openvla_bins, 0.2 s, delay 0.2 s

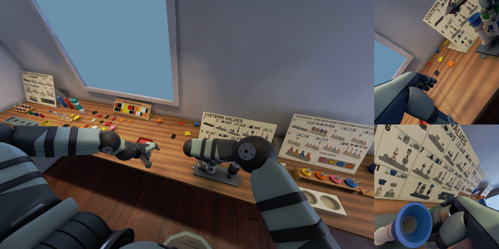R 140 206 687, 0 72 70, 91 -29 30, 50, tips 13 10 105, 18 73 105, 3 72 105, -11 68 102. L -175 163 636, 0 72 69, -36 65 -67, 81, tips 13 10 103, 18 -89 104, 3 -89 105, -11 -90 102. Base. Head 16 44. Camera 751, 0 -72 -70

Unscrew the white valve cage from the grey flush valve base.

128 128 128 128 67 69 105 127 127 129 128 128 128 128 127 128 128 126 128 128 128 128 128 128 128 255 128 128 128 128 128 128 128 128 128 128 128 128 128 128 128 128 128
